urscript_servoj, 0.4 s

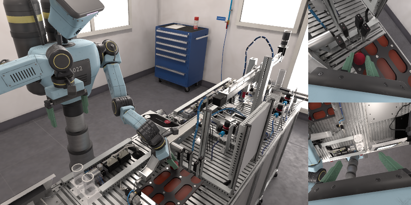R joints 103 48 -80 119 -72 103 -107, 359 -190 410, 0 0 -100, 0 -100 0, 110. L joints 40 -16 -14 61 147 89 62, 596 119 130, 38 39 -84, 71 -71 0, 34. Torso joints 385. Camera 1020 -497 836, -58 66 -48, 74 67 1
servoj([1.8063, 0.8360, -1.4013, 2.0691, -1.2610, 1.7918, -1.8604]) # right
rq_move(0) # right
servoj([0.6933, -0.2797, -0.2469, 1.0660, 2.5715, 1.5450, 1.0841]) # left
rq_move(177) # left
set_torso([0.385])

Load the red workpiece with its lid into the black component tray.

servoj([0.6947, -0.2804, -0.2462, 1.0627, 2.5711, 1.5433, 1.0851]) # left
rq_move(139) # left
